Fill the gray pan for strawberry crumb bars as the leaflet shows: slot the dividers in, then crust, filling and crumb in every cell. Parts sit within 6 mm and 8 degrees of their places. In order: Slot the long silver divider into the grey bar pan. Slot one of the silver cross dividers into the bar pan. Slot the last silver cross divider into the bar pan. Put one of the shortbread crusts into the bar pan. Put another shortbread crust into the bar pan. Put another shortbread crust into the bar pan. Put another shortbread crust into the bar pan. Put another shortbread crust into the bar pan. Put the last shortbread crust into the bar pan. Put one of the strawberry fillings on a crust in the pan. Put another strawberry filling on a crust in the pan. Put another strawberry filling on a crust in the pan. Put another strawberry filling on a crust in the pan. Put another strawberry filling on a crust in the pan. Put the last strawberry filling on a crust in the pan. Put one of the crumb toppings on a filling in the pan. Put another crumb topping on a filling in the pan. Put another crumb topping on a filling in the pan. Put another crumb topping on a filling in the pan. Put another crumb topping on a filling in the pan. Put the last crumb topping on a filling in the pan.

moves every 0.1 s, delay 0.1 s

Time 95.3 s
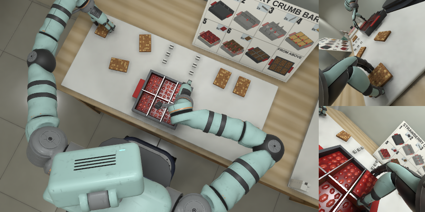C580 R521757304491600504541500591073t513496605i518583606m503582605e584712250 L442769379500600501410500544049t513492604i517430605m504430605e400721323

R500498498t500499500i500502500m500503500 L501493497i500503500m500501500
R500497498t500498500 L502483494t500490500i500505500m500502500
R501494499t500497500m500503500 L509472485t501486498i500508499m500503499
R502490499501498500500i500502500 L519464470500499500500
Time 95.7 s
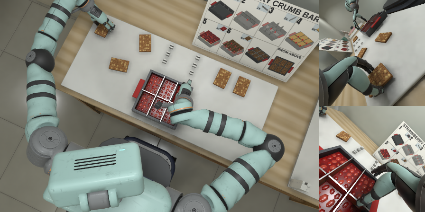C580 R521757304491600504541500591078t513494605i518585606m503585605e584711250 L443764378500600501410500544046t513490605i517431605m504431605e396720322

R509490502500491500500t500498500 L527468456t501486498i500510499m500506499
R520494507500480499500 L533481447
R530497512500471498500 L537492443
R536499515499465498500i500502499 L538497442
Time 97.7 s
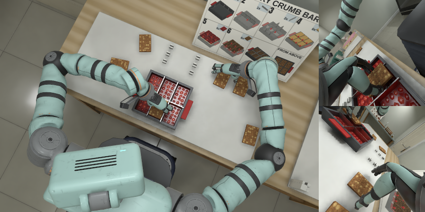C580 R565762324500600500411500545080t513492604i518587605m503587605e587719243 L500754291500600500409500541045t513489604i518432605m504432605e411726323

R498498499 L499499500
hold
L499499500
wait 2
R499498499501501500500t500504501i500498501m500498500 L499502499
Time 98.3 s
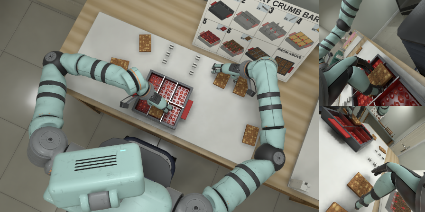C580 R565762324500600500411500545080t513492604i518587605m503587605e587719243 L500755292500600500409500541045t513489604i518432605m504432605e411726323

Rt500509500i500493500m500493499 L499506499500501501500
R499501498t500512500i500489500m500489500 L499506499
R499505499t499505500i500494500m500498500 L499504499500500500500
R499509499t500504500m500498500
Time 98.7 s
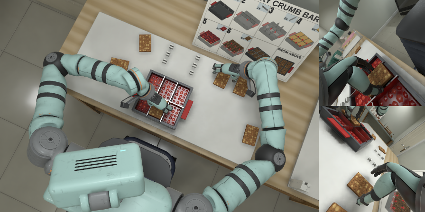C580 R565763324500600500411500546063t513502605i518577605m503579605e587720243 L500757292499600500409499542045t513489604i518432605m504432605e411728323

R499511499t500502500i500499500m500498500
R499510499t500502500i500497500m500495500
R499507499i500501500m500499500
Rt500506500i500498500m500498500
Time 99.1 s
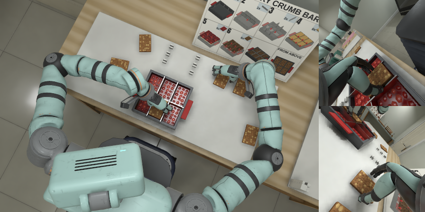C580 R565768324500600500411500546059t513504605i518576606m503577605e586723243 L500757292500600500409500542045t513490604i518432605m504432605e411728323

R499499499t500501500i500499500m500498500
Rt500503500
Rt500498500i500499500
Rt500501500m500497500 Lt501489499i500507499m500504500
R499499499t500504500i500493500m500495500 Lt500496500i500502500m500501500
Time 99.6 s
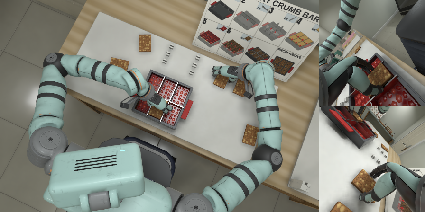C580 R565768324500600500411500546055t513507605i518575606m503575605e586723243 L500757292500600500409500542045t513490604i518432605m504432605e411728323

R499500499t500504500i500497500m500495500 L500499500t500501500i500499500m500499500
Rt500504500i500497500m500495500 L500498500t500501500i500499500m500499500
R499497500t500499500i500496500m500495500 Lt500502500i500498500m500498500
R499488499m501500500 L499498499t500502500i500498500m500497500
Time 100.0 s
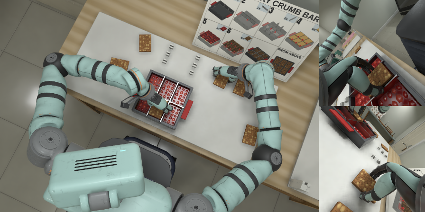C580 R565769324500600500411500546048t513509605i517570606m503570605e586723243 L500757292500600500409500542049t513492604i518430605m504430605e411728323

R498478498t500501500i500501500m500500499 L499497499t500504500i500496500m500495500
R490468497t500508500i500499500m500499500 L498492501m500497500
R480463495t500513498i500495499m500496499 L497488506500499500500
R465474491499499500500t500514498i500492499m500495499 L495490522500496500500
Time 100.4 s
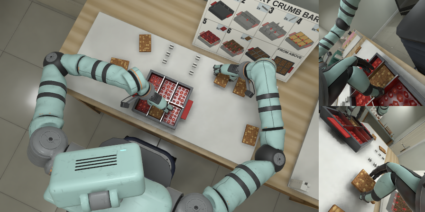C580 R561757323500600501411500546046t513510605i518569606m504569605e588717242 L499755293499600500409500541056t513495604i518426605m504426605e410726323

R452488488499498500500i500492499m500494499 L492495539500493500500e483498499
R445496486t501514498i500490499m500493499 L489498552500490500500e480499498
R443498486500499501500 L487499559501489500500e481497498
R444498486500498501500 L487498561501489500500
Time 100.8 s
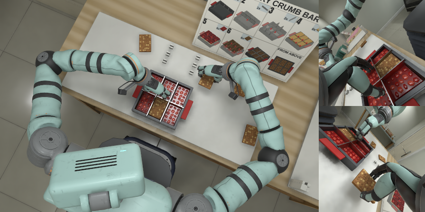C580 R541754318501600500410501544045t513511604i518568605m504569605e588717243 L496754311500600499405500530057t513496604i518426605m504426605e402724323

R444498485 L487498560501489500500
R445499485500498501500 L487499561501489500500
R448499486 L487501561501489500500
R460501490 L488508560501489500500
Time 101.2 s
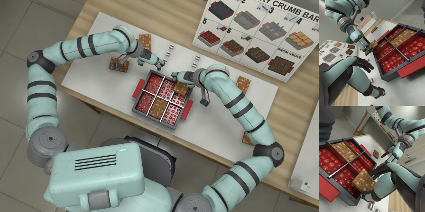C580 R515754311500600500409500542045t513511604i518568605m504568605e584718249 L489754342500600499401500512057t513496604i518426605m504426605e399722323

R474501493500499500500 L489516556501490500500
R487500495 L492518543502492500500
L495515527502494500500
L498508512
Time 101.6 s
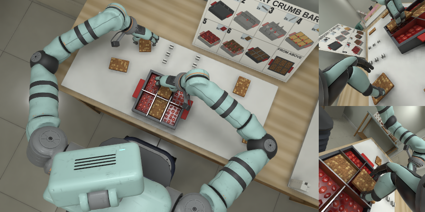C580 R507754310501600500409501541045t513511604i518568605m504568605e581718252 L485761362500600499400500500057t513496604i518426605m504426605e403725323

R501499498500500501500
hold
hold
hold
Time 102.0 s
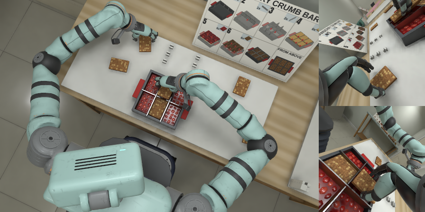C580 R508755310500600500409500541045t513511604i518568605m504568605e581718252 L485762363500600500400500500057t513496604i518426605m504426605e403725323

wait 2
R501499499 L501498498
hold
L500498498
hold
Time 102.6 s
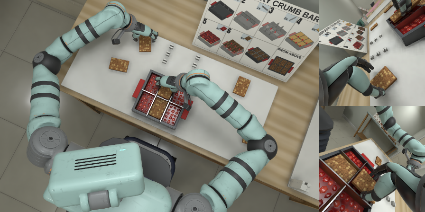C580 R508755310500600500409500541045t513511604i518568605m504568605e581718251 L486762362500600500400500500057t513496604i518426605m504426605e403725323

hold
R500502499501499499500 L500507499
R500505499502499499500 L500515499
R500506499 L500514499500499500500
R500504499 L500509498
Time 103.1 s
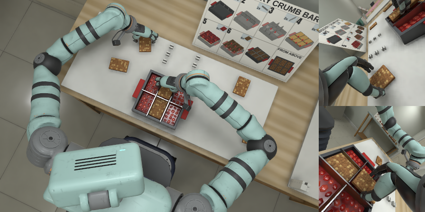C580 R508757310501600501408500540045t513511604i518568605m504568605e581720251 L485767363500600500400500499057t513496604i518426605m504426605e403728322

R500501499 L500503498
hold
hold
Rt500507500i500496500m500497500 L500499499t500495500i500505500m500505500
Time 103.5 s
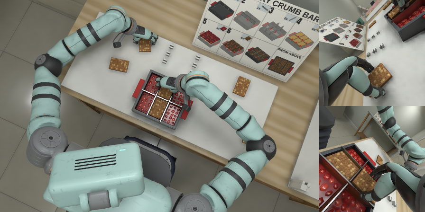C580 R508758310501600501408500540045t513510604i518568605m504568605e581720251 L486768362500600500400500499056t513496604i518426605m504426605e403728322

R500498499t500501500i500499500m500499500 L500500499
Rt500499500i500501500m500501500 Lt500495500i500505500m500505500
R500498498t500499500i500502500m500502500 L500497498t500495500i500504500m500504500
R500497498t500498500i500503500m500503500 L500488494500501500500t500497500i500502500m500501500
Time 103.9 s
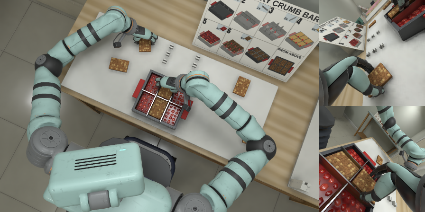C580 R508757310501600501408500540049t513508604i518570605m504570605e581720251 L486768362500600500400500499047t513492605i518431605m504431605e403729321

R500496499t500498500i500503500m500503500 L500477487500503500500t500491500i500505500m500501500
R502492499t500496500i500504500m500503500 L501468472500506500500t500486498i500508499m500503499
R508488499 L501464457500508500500
R525490500t500498500 L500474448500509501500t501486498i499510499m500506499
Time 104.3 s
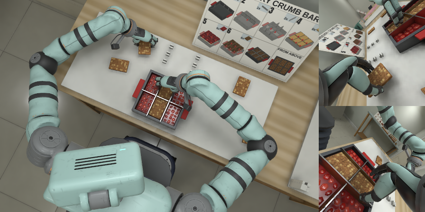C580 R510755310501600501408500540055t513505605i518574605m503573605e582718251 L486757351500600501400500507045t512490604i518432605m504431605e398723322

R543494502m500501500 L500487445499510501500
R557497503 L501495444499511500500
R565499504 L502498444499511500500i500510499
R566499504499500500500 L501499444499510500500
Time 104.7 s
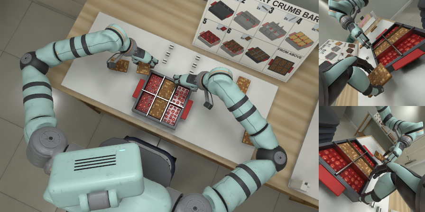C580 R533753312500600502408500540057t513505605i518574605m503574605e590717241 L486754327500600501402500522045t513490604i517432605m504432605e394722321

R566499503 L500499444499510500500
R566499503 L500499445499511500500
R566500504500501499500 L500499448499510500500e509508500
R565508504 L500501459499508500500
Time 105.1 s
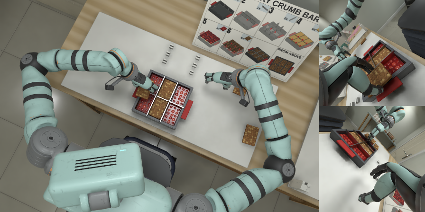C580 R566754314500600501409499541057t513505605i518574605m503574605e593716235 L487754302500600501407500537045t513490604i518432605m504432605e395724321

R561516503 L500502473499506500500
R547518503499500499500 L500501487
R530516502 L499499495
R513509500 L498499498499500500500
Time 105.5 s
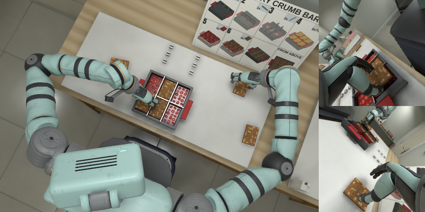C580 R584762315499600500409499541057t513505605i518574605m503574605e591718237 L487755297500600501409500541045t513490604i518432605m504432605e396725321

R503501499
R499498499 L499498499
hold
hold
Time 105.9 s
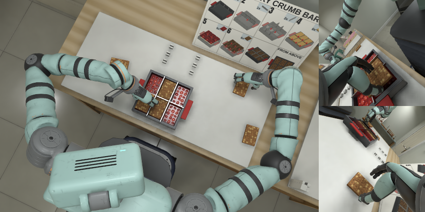C580 R585762315500600500409500541057t513505605i518574605m503574605e591718238 L487754297500600500409500540045t513490604i518432605m504432605e396725321

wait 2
R498498500 L499499500
hold
L499499499
hold
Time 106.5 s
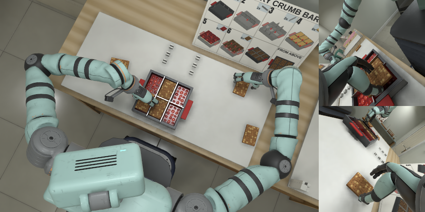C580 R584762316500600500409500541057t513505605i518574605m503574605e591718238 L487755297500600500409500540045t513490604i518432605m504432605e396725321

hold
R499507498 L499503499499501501500
R498514498 L499506499
R499514499 L499506499
R499509499 L499504499
